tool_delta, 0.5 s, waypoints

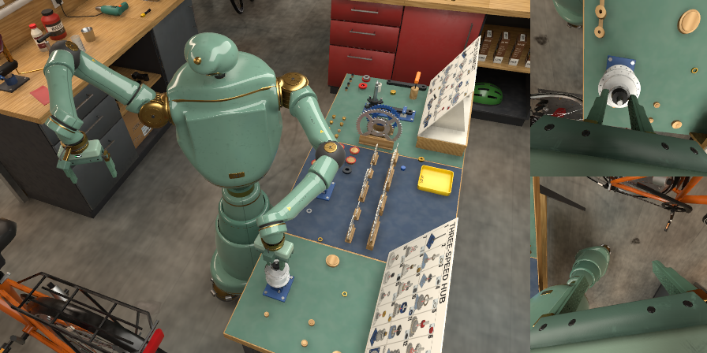R -588 874 850, 0 100 0, -99 0 -13, 110. L -52 1143 681, 0 100 0, 89 0 -45, 34. Base. Camera 2143, -6 73 68, 100 8 0

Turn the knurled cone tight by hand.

R500500500500500500500 L501500500500500384500 B500500500
